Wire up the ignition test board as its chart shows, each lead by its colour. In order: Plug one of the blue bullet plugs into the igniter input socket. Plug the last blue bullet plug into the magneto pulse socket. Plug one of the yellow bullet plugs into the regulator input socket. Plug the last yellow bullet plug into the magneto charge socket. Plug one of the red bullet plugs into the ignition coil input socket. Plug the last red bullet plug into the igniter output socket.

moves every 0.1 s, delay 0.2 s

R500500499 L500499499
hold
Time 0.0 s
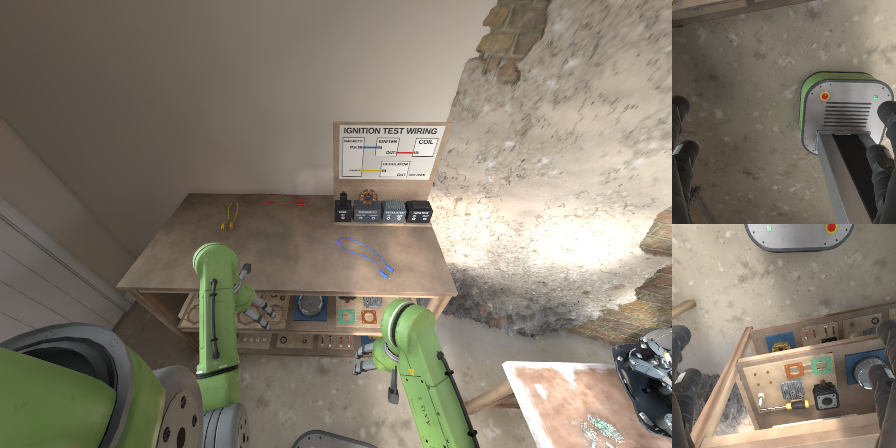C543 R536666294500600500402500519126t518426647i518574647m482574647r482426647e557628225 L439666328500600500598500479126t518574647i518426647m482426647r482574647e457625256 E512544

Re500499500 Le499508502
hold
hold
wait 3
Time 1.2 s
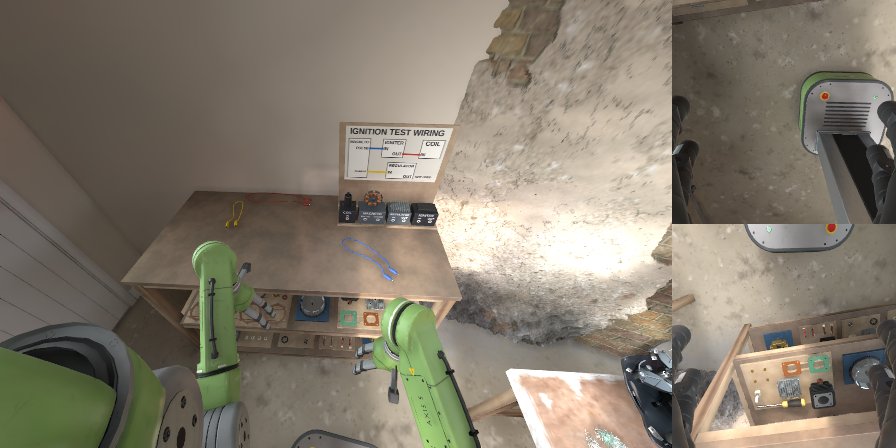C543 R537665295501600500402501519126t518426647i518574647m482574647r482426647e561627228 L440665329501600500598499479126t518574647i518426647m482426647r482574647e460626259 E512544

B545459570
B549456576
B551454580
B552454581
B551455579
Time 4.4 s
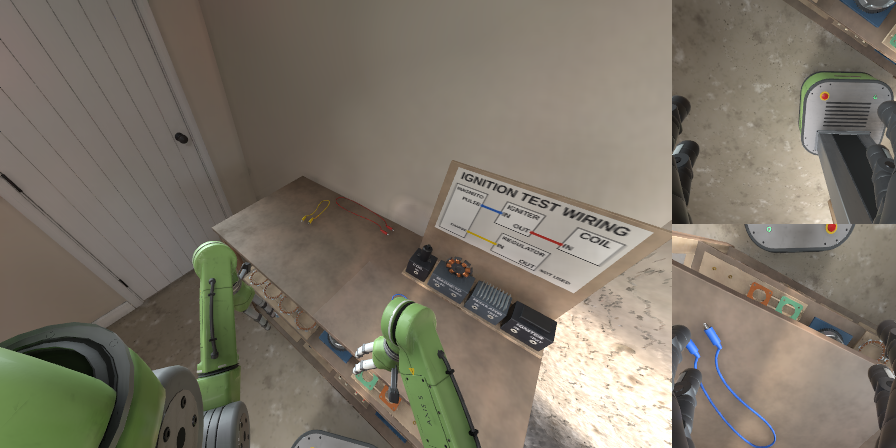C543 R536665294500600500402500519126t518426647i518574647m482574647r482426647e558627225 L439665328500600500598500479126t518574647i518426647m482426647r482574647e457626257 E512544

R494507522499481500500t500512500i500488500m500488500r500512500
R495510528498470500500t500511500i500489500m500489500r500511500
R502510529497460500500t500508500i500489500m500489500r500511500
R508510525498453500500t500506500i500489500m500489500r500511500
R513509519498450499500t500504500i500489500m500489500r500511500
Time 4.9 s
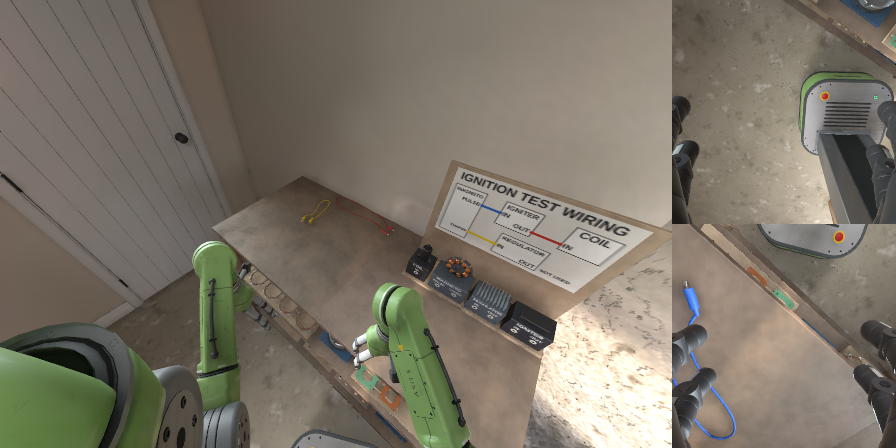C543 R534669305501600496402501479103t518440647i518560647m482560647r482440647e554626236 L439665328500600500598500479126t518574647i518426647m482426647r482574647e457626257 E512544

R516509514499450498500t500505500i500489500m500489500r500511500
R518508511499450498500t500507500i500489497m500489497r500511497
R519508510499451498500t500508500i500489493m500489493r500511493
R520508508499451497500t500509500i500488487m500488487r500512487
R521507507500450496500t500509496i500488486m500488486r500512486
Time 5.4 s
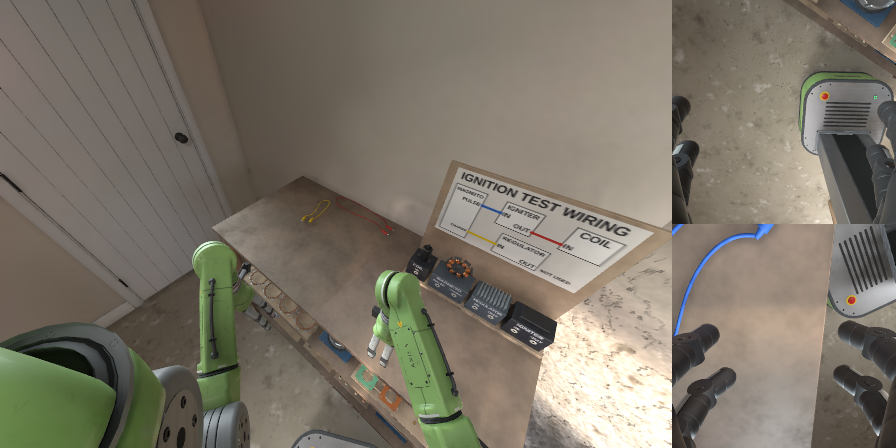C543 R541674313507600496448500415080t518448647i518544646m482544646r482456646e553623241 L438665328500600500598500479126t518574647i518426647m482426647r482574647e457626257 E512544

R521507505501450496500t500509493i500490490m500490490r500510490
R522507504501450497500t500508490i500490496m500490496r500510496
R522507504501450497500t500511487i500491499m500491499r500509499e503508488 Le500499500
R522507504502451497500t500511490i500495500m500495500r500505500e503510487 Le500498500
R522507504503451497500t500509494i500496500m500496500r500504500
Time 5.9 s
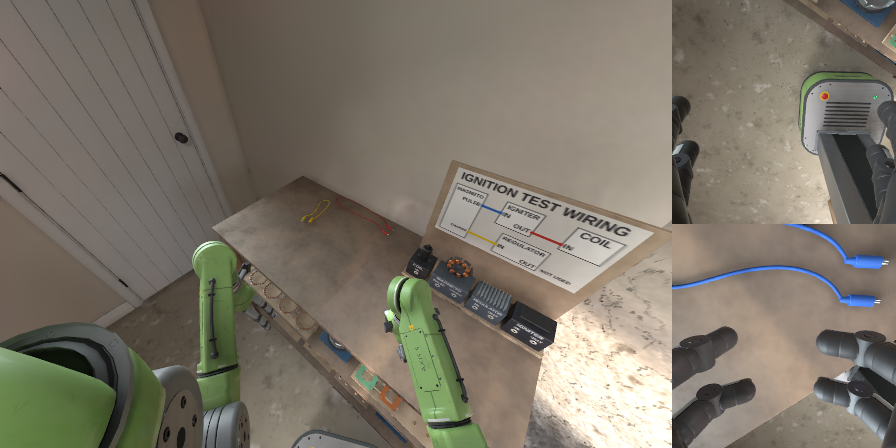C543 R552678318512599504534500406048t518463639i518527631m482527631r482473631e554622239 L439665328500600500598500479126t518574647i518426647m482426647r482574647e457626257 E512544

R523507504503450497500t500508498
R523508504503450498500t500507500
R523508504504451499500t500504499i500496498m500496498r500504498
R523512501504453499500t500501500i500499500m500499500r500501500
R521516497503459499500t500500499i500498499m500498499r500502499
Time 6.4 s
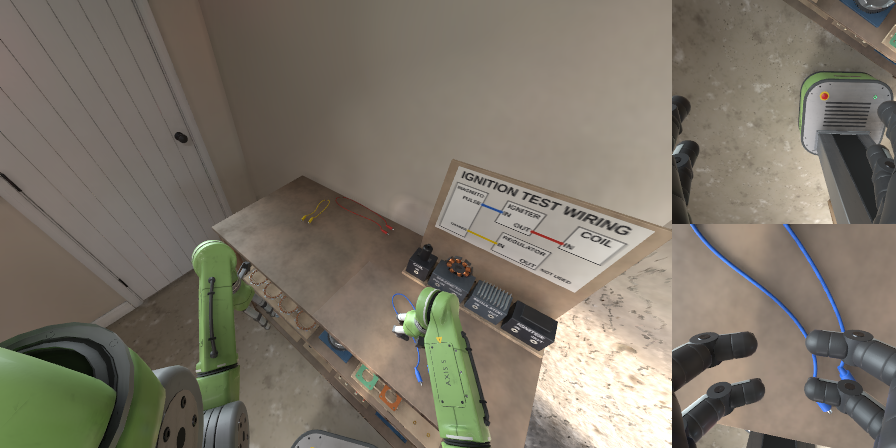C543 R563681321506598518594500467028t518477631i518521631m482521631r482479631e555623233 L439664328500600500598500479126t518574647i518426647m482426647r482574647e457624257 E512544

R515517494502473499500t500501501i500501501m500501501r500499501
R507514493501488500500t500501500
R502508495501497500500
Ri500501500m500501500r500499500
hold
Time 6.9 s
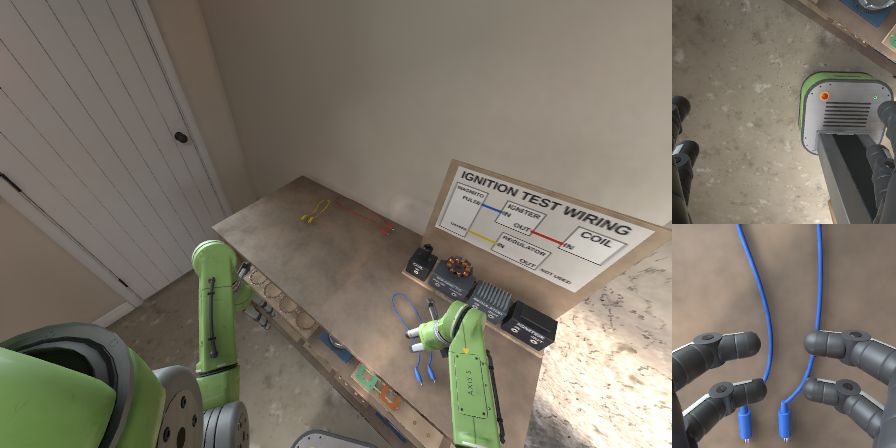C543 R570689319496598522599501516026t518478631i518520631m482520631r482480631e555624231 L438664328500600500598500479126t518574647i518426647m482426647r482574647e457624257 E512544

R500499499500500500500
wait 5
R499499498
hold
hold
hold
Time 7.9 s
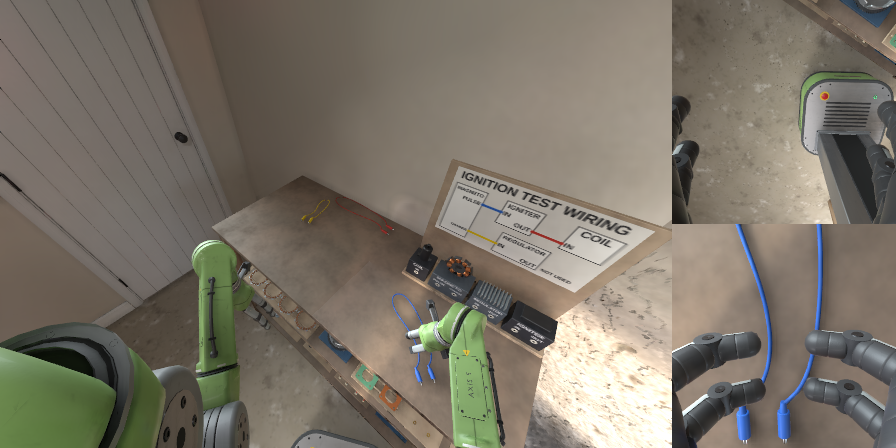C543 R570689319496597522599500517027t518479630i518521631m482521631r482479631e555625230 L438664328500600500598500479126t518574647i518426647m482426647r482574647e457624257 E512544

R502502494499500500500e500494498
R503505488498500499500
R504510479496500499500
R505514472494500499500
R505514475495500499500
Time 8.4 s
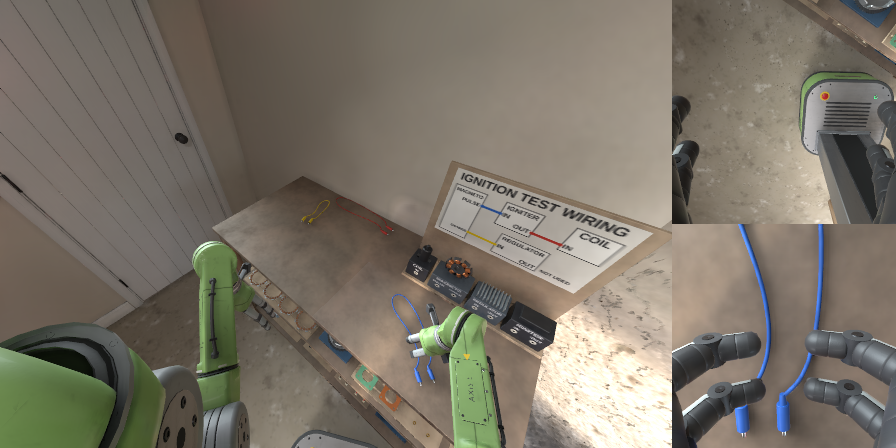C543 R571692314497598519599500517027t518479630i518521631m482521631r482479631e554624228 L438665328500600500598500479126t518574647i518426647m482426647r482574647e457625256 E512544

R504514481497500499500t500503500i500497500m500497500r500503500
R504512489498500500500i500496499m500496499r500504499
R506509496i500498500m500498500r500502500
R505508499t500502499i500497498m500497498r500503498
R503507500t500504498i500493497m500493497r500507497
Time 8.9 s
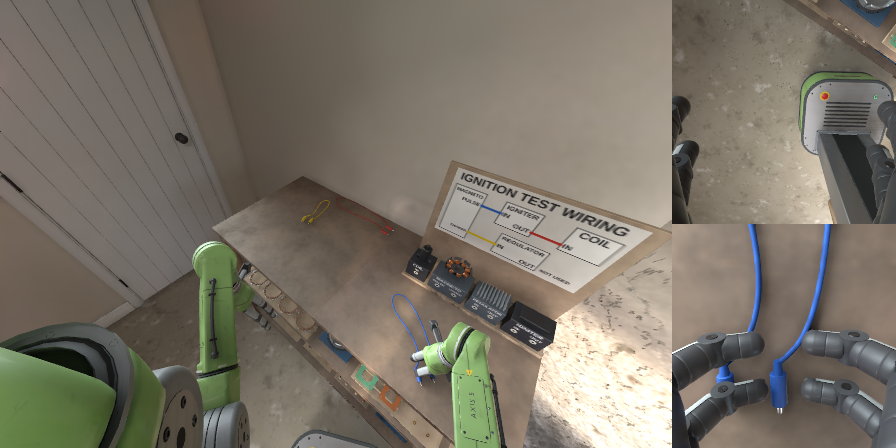C543 R573699307497599514599500517021t518481630i518518630m482518630r482482630e553625225 L438665328500600500598500479126t518574647i518426647m482426647r482574647e457625257 E512544

R502504500t500500501i500500501m500500501r500500501
R501501499t500499501r500498502
Ri500504502m500505503r500495503
Rm500505502r500495502
Rm500505502r500495502
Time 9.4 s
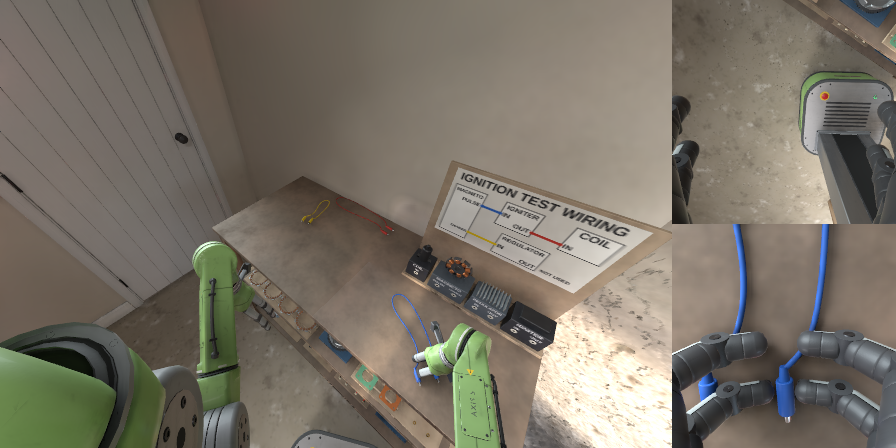C543 R574700307497599514599500517019t518482630i518517630m482515629r482484629e553626226 L439665328500600500598500479126t518574647i518426647m482426647r482574647e457625257 E512544

R500502499m500505503r500495503
Rm500505503
Rt500501500i500499500m500504503
Rt500506500i500495500m500497501r500503501
Rt500505500m500496501r500504501
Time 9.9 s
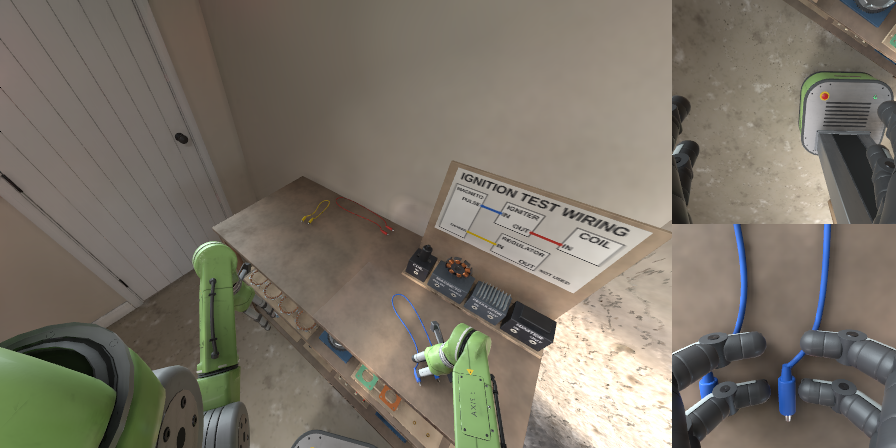C543 R574700307498599514599500517021t518482630i518518631m482517630r482482630e553626226 L439665328500600500598500479126t518574647i518426647m482426647r482574647e457625257 E512544

Rt500504500i500495500
Rt500503500i500495500m500496501r500504501
Rt500503500i500495500m500496501r500504501
Rt500503500i500495500m500496501r500504501
Rt500503500i500495500m500501501r500499501
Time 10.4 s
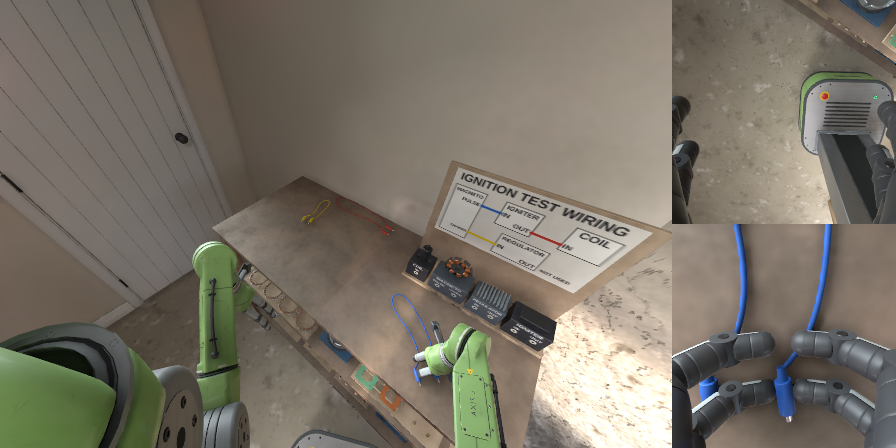C543 R574700307498599513599500517007t518488631i518511631m482513630r482487630e553625226 L439665328500600500598500479126t518574647i518426647m482426647r482574647e457625257 E512544

Rt500503500i500495500m500501500
Rt500504500i500495500
Rt500504500i500497500
Rt500502500i500499500r500499501
Rt500503497i500493495m500494498r500506498
Rt500509493i500484489m500485493r500515493
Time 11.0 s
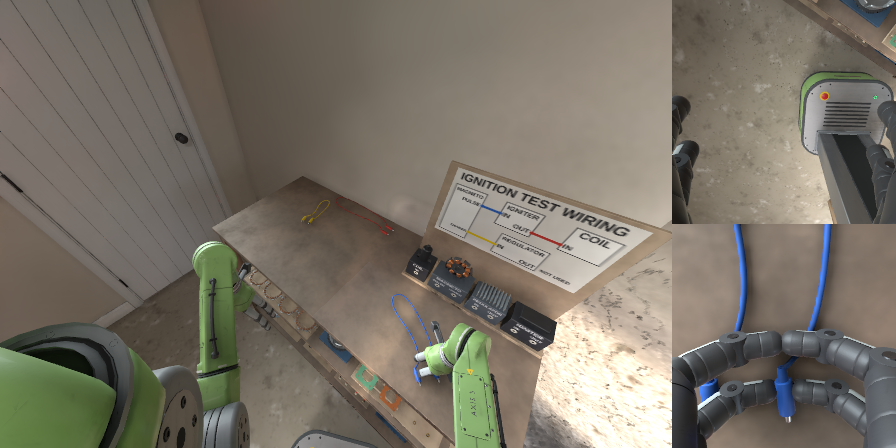C543 R574700307497599513599500517000t518493631i518506632m482513630r482487630e553626226 L439665328500600500598500479126t518574647i518426647m482426647r482574647e457625257 E512544

Rt500514489i500477482m500478486r500522486
R500502499t500514489i500477482m500478485r500522485
Rm500479486r500522486
hold
R500501499
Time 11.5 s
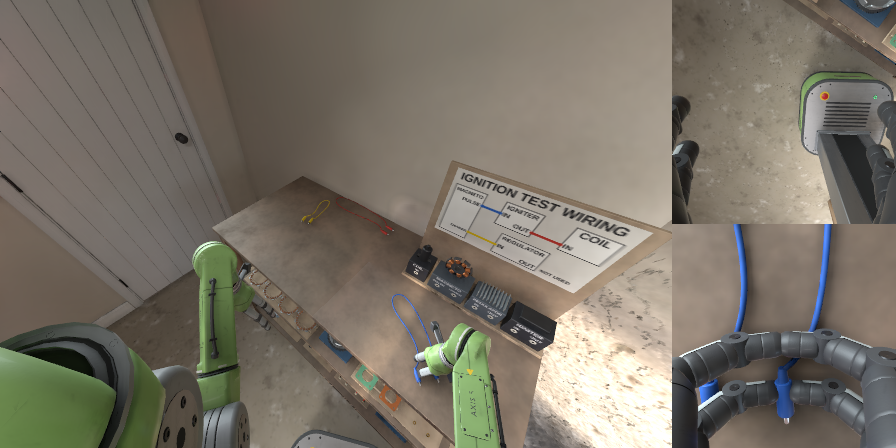C543 R574700307497599513599500517000t518494630i518504630m482510628r482489629e553626226 L439665328500600500598500479126t518574647i518426647m482426647r482574647e457625257 E512544

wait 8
R500499499
R500497499
R500492499r500521486
R500487499
R500483500
R501483500
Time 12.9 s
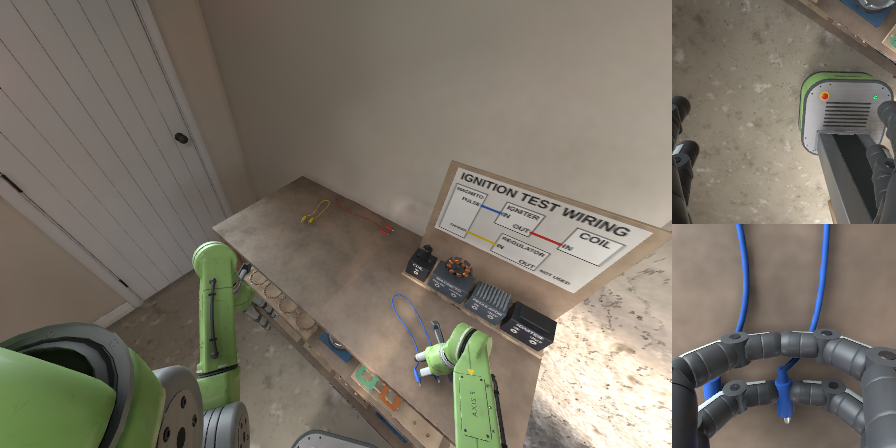C543 R574697307497599514599500517000t518494630i518504630m482510629r482489629e553625225 L438665328500600500598500479126t518574647i518426647m482426647r482574647e457625256 E512544

R501486500
R500490500
R500494500
Re499527498
hold
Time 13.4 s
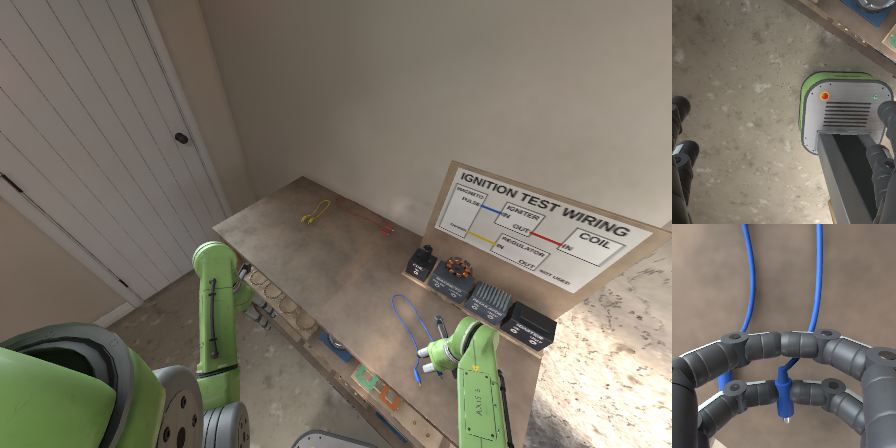C543 R574691307497599514599500517000t518494630i518504630m482510629r482489629e553623225 L438665328500600500598500479126t518574647i518426647m482426647r482574647e457625257 E512544

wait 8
R505496498
R500500499
hold
hold
hold
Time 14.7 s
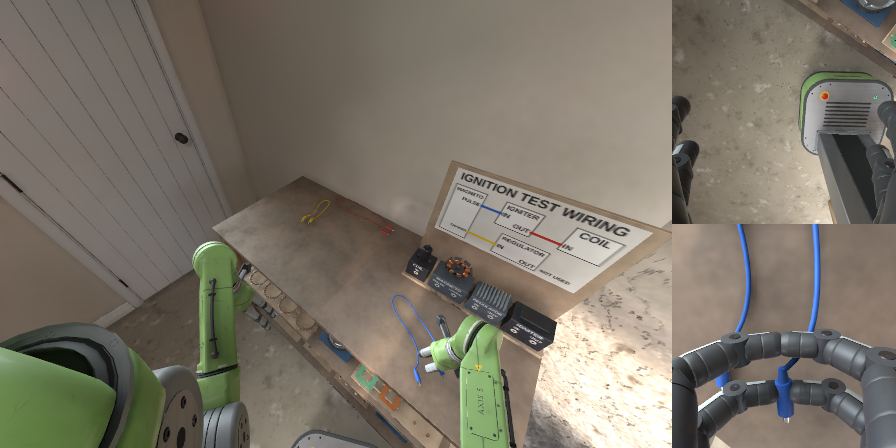C543 R575691307497599514599500517000t518494630i518504630m482510629r482489629e553623225 L438665328500600500598500479126t518574647i518426647m482426647r482574647e457625257 E512544

R500499499
hold
R501498503500504500500
R501497509500509500500e503507508 Le500499500
R503494520500519500500
R506491532500529500500
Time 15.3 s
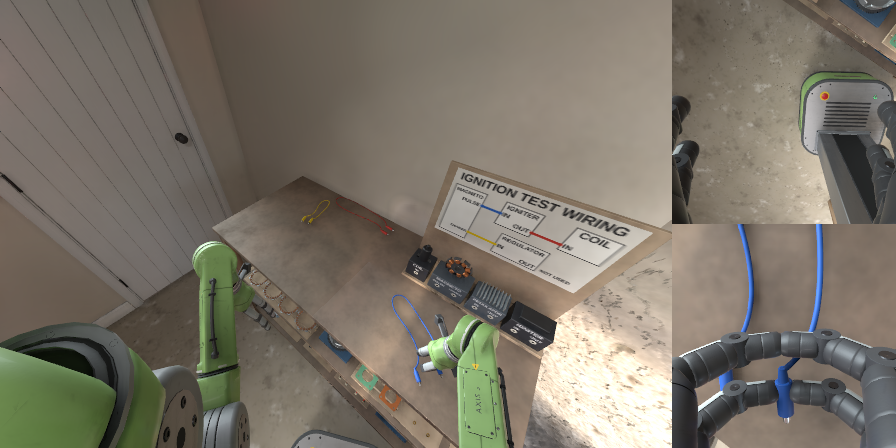C543 R575691309498599514599500511000t518494630i518504630m482510629r482489629e554624227 L438665328500600500598500479126t518574647i518426647m482426647r482574647e457625257 E512544

R509489540500537500500
R509489542500541500500
R511489535501542500500
R513491524501542500500
R515493511501542500500
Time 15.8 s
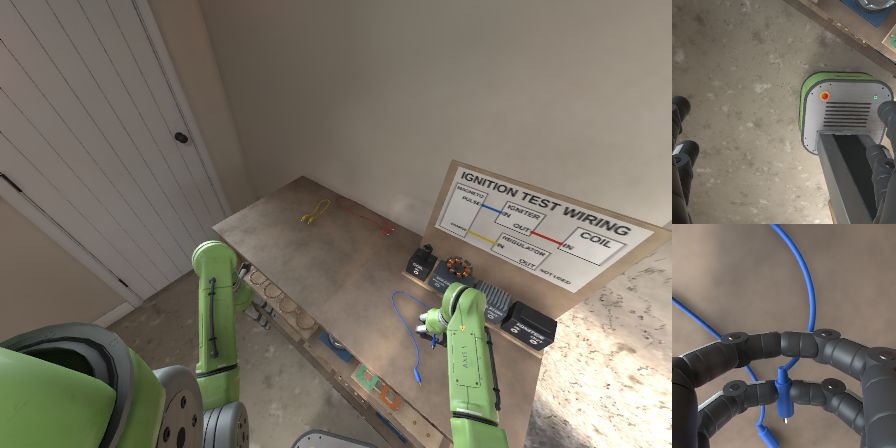C543 R578686326505599512590500456000t518494630i518504630m482510629r482489629e557625241 L438664328500600500598500479126t518574647i518426647m482426647r482574647e457624256 E512544

R516495501501542499500
R517497494500542499500
R518498490500542500500
R518499487500543500500
R519498486500543499500
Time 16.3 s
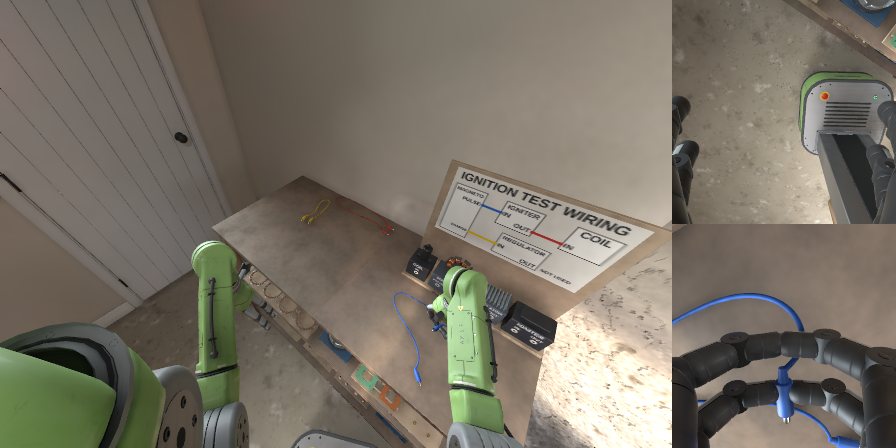C543 R587683329513599505535500406000t518494630i518504630m482510629r482489629e560626251 L438664328500600500598500479126t518574647i518426647m482426647r482574647e457624256 E512544

R519499485500542499500
R519499486500542500500
R520499486500543500500
R520500486499543500500e508496507
R520500486499542499500
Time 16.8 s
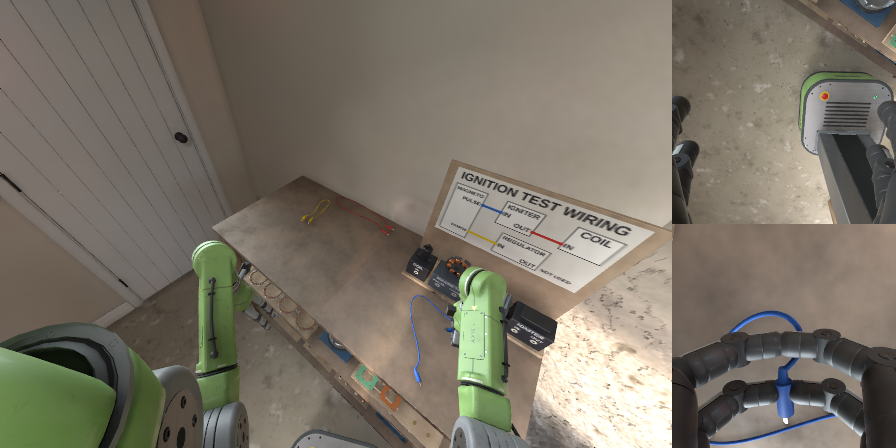C543 R599683321513599494453501412000t518494630i518504630m482510629r482489629e563627253 L438664328500600500598500479126t518574647i518426647m482426647r482574647e457624256 E512544

R519500487499542500500
R519500487499542500500
R520499487500542500500
R521500486500542499500
R521500486499542500500
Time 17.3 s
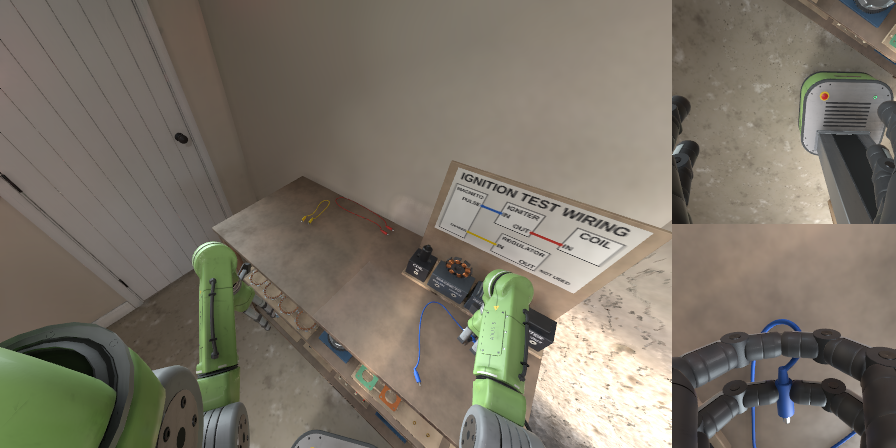C543 R609684314504599486405500469000t518494630i518504630m482510629r482489629e568627255 L438665328500600500598500479126t518574647i518426647m482426647r482574647e457624256 E512544

R521500487499542500500
R521501487500542500500
R522503490500542500500
R525506494500541500500
R526511503499532500500
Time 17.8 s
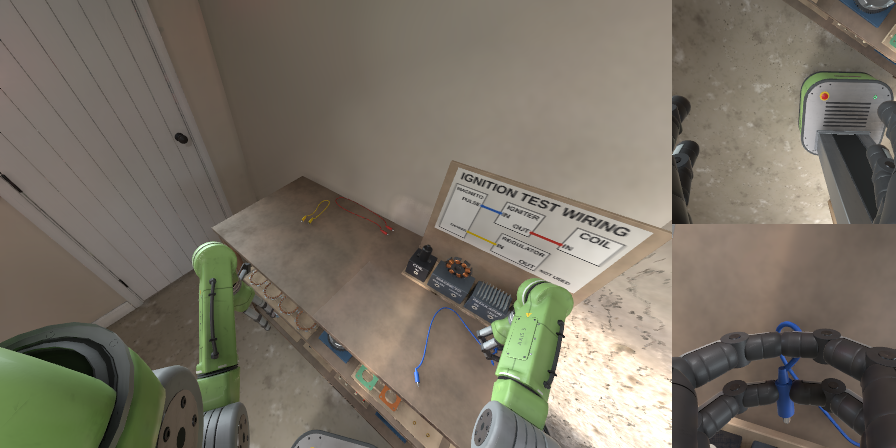C543 R619685308493599486410500543000t518494630i518504630m482510629r482489629e575629257 L438665328500600500598500479126t518574647i518426647m482426647r482574647e457624256 E512544

R523516512500517500500
R518514516500505499500
R513507513t500514490r500522486
R507501508
hold
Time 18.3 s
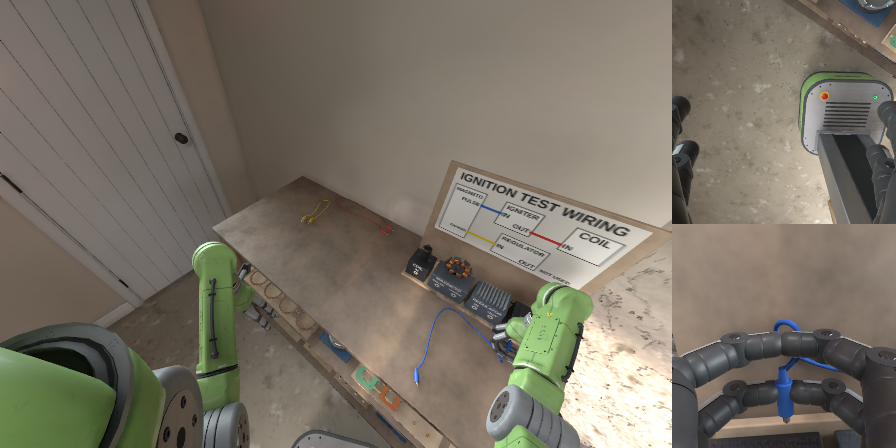C543 R630691313489599487427500568000t518494630i518504630m482510629r482489629e584629264 L438665328500600500598500479126t518574647i518426647m482426647r482574647e456624256 E512544

R499498500
hold
hold
hold
hold
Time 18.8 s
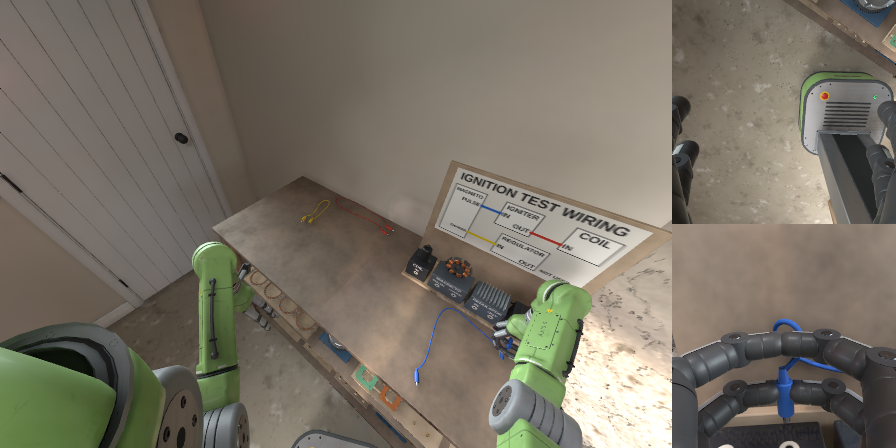C543 R631691314489599488427500568000t518494630i518504630m482511629r482489629e585629265 L438665328500600500598500479126t518574647i518426647m482426647r482574647e457624256 E512544

R499500500
hold
hold
hold
R501499500501500500500
R502499502502500499500
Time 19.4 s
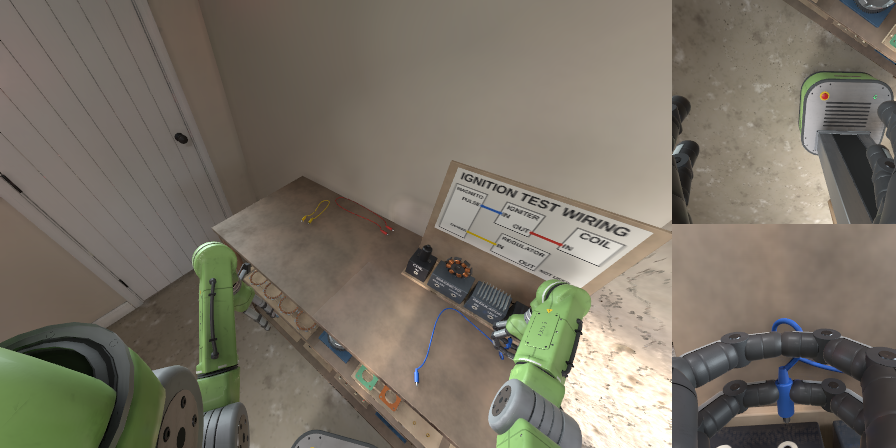C543 R631691314490599488427500568000t518494630i518504630m482511629r482489629e585629265 L438665328500600500598500479126t518574647i518426647m482426647r482574647e457624256 E512544

R505499505502500498500
R507499507503500497500
R507499507
R506499506
R504499505501499499500
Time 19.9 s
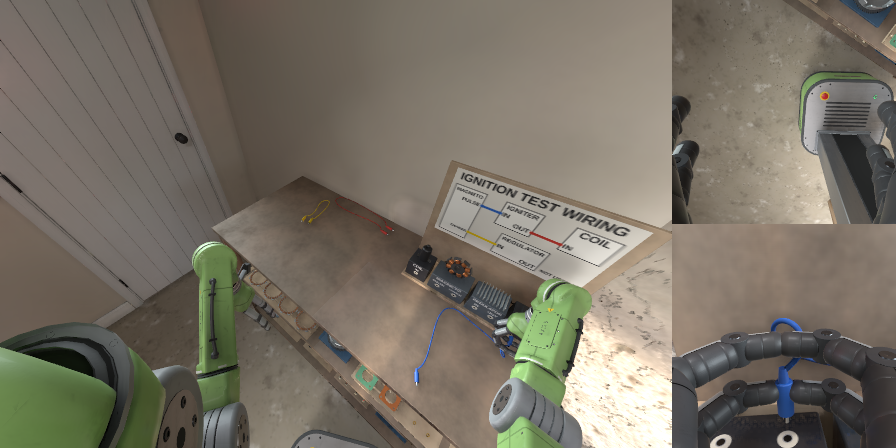C543 R633691316492599491427500568000t518494630i518504630m482511629r482489629e586629265 L438665328500600500598500479126t518574647i518426647m482426647r482574647e457624256 E512544

R503498504
hold
hold
hold
hold
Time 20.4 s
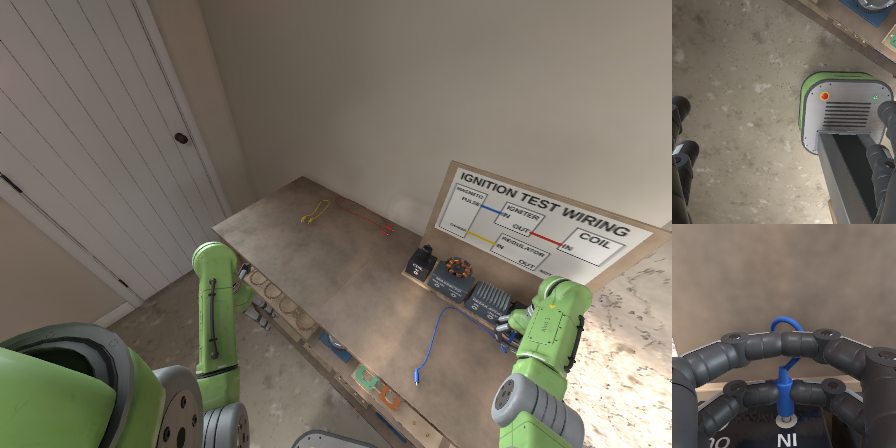C543 R635691319493599492426500567000t518494630i518504630m482510629r482489629e587628267 L438665328500600500598500479126t518574647i518426647m482426647r482574647e457624256 E512544

R500498500499500501500
R501497502
R503498504
R504498505500499500500
R505498506
R505498506
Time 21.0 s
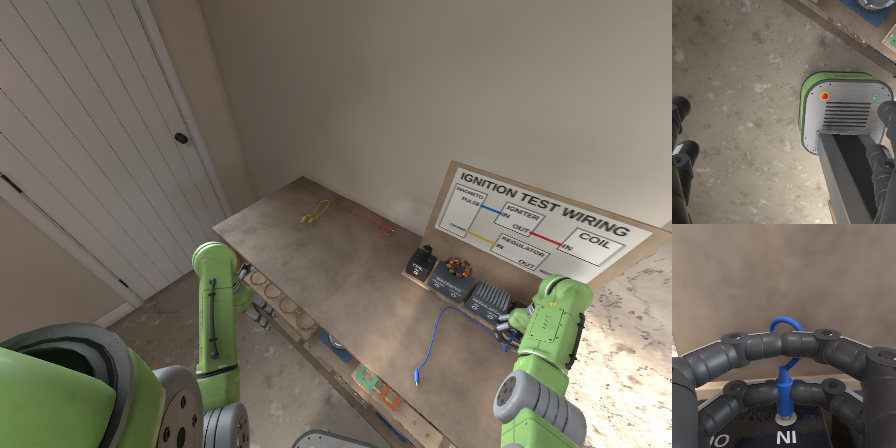C543 R635691319492599491426500568000t518494630i518504630m482510629r482489629e588627268 L438665328500600500598500479126t518574647i518426647m482426647r482574647e457624256 E512544

hold
hold
R501498501
R499498499
R499498499m500479486
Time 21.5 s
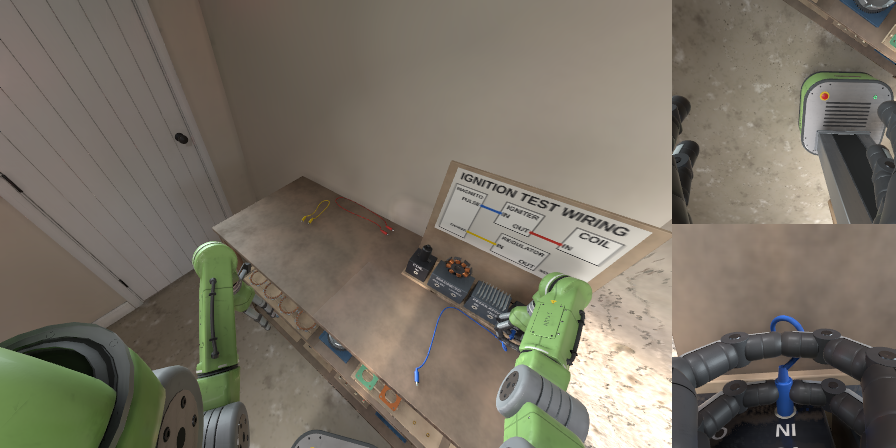C543 R637691321492599491426500567000t518494630i518504630m482510629r482489629e590627270 L438665328500600500598500479126t518574647i518426647m482426647r482574647e457625257 E512544

hold
hold
Ri500478483
Rt500508493i500486489m500485491r500516490
Rt500496499i500502497m500498498r500503497
Rt500488502i500513500m500507501r500494501
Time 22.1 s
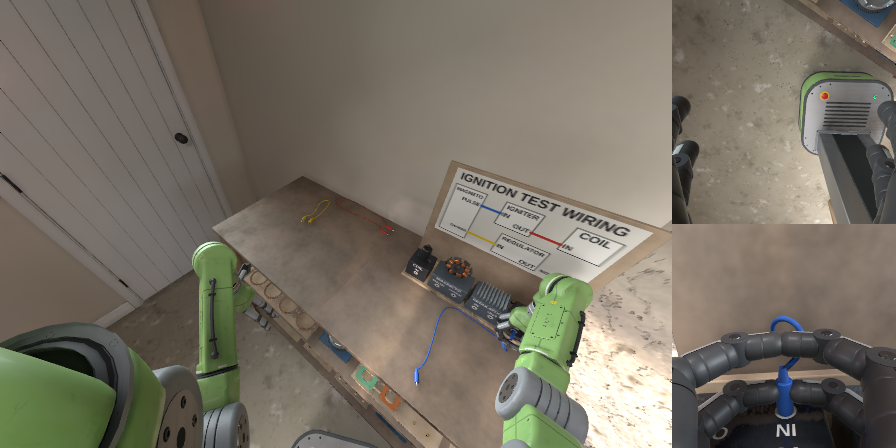C543 R636691320492599491426500567000t518494630i518504630m482510629r482489629e589627269 L438665328500600500598500479126t518574647i518426647m482426647r482574647e457624256 E512544

Rt500489501i500515501m500508501r500492501
Rm500509501r500492501
Rt500497500m500504501r500496501
R499499499i500502501
Rr500501500
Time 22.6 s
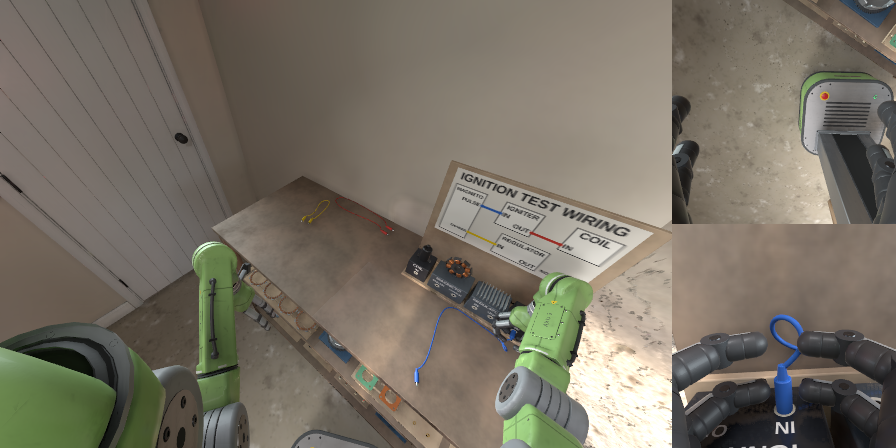C543 R636691320492599491426500567020t518482630i518518630m482519630r482481631e589627269 L438665328500600500598500479126t518574647i518426647m482426647r482574647e457624256 E512544

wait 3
R499498499
R498493498
R495487495t500497500i500503500m500502500r500497500
R487480487500499500500
R479478481500494500500r500498500
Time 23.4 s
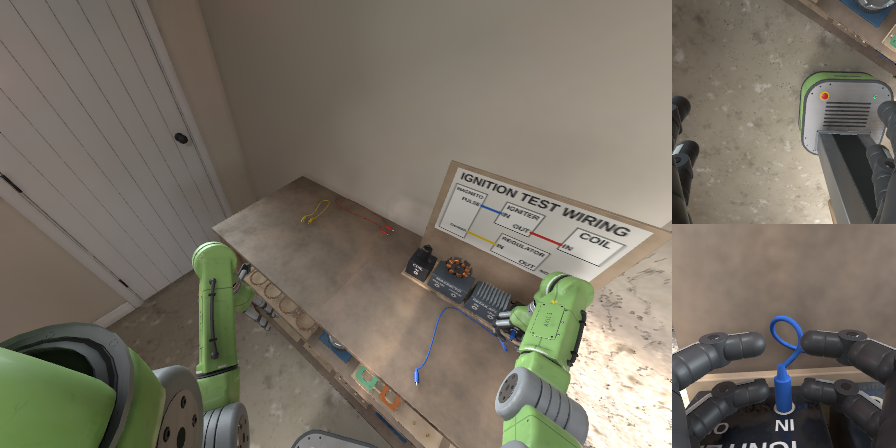C543 R635688319492599491426500567022t518481631i518519631m482519630r482481631e588627268 L438665328500600500598500479126t518574647i518426647m482426647r482574647e457624256 E512544

R471483483499478501500
R465491490498461501500
R464497497497451501500
R467500502496448501500
R468501503496449501500
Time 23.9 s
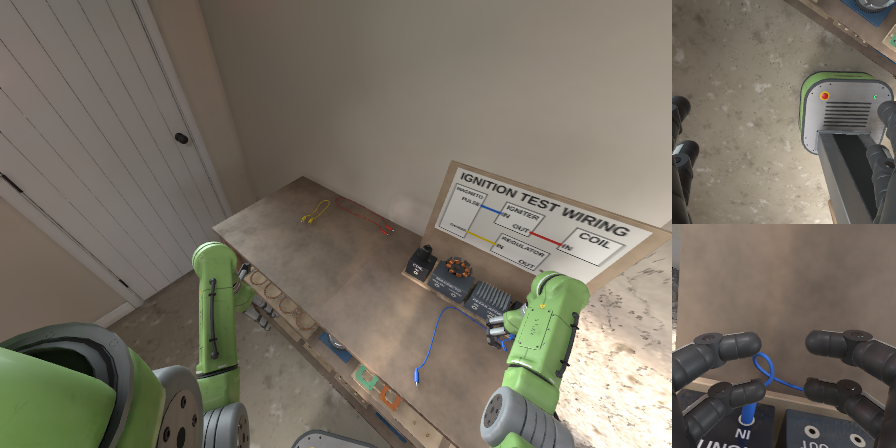C543 R623682314496599488406500534027t518479631i518521631m482521631r482479631e580628262 L438665328500600500598500479126t518574647i518426647m482426647r482574647e457624256 E512544

R468501502497449500500
R468501501497449499500
R469501501498449499500
R468500501498450499500
R468500501498450499500
